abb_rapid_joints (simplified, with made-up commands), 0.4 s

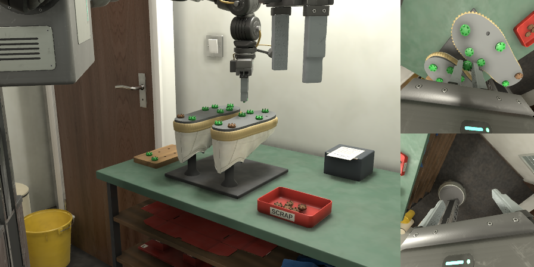R joints -26 141 16 119 -50 29 150, 437 -408 441, 0 0 -100, 0 -100 0, 110. L joints 97 43 -112 84 -74 7 114, 561 388 251, -1 0 -100, -29 -96 1, 21. Torso joints 910. Camera 245 -949 508, 13 96 -26, 99 -13 -2
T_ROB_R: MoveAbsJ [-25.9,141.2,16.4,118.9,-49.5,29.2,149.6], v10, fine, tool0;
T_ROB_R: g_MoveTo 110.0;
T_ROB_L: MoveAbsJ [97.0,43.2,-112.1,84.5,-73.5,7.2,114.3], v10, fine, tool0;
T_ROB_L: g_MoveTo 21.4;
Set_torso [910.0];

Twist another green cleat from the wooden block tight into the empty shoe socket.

T_ROB_R: MoveAbsJ [-25.6,141.3,16.5,119.1,-49.6,29.4,149.8], v10, fine, tool0;
T_ROB_L: MoveAbsJ [96.4,31.6,-114.3,70.7,-71.9,12.2,112.9], v200, fine, tool0;
T_ROB_L: g_MoveTo 0.3;
Set_torso [908.7];
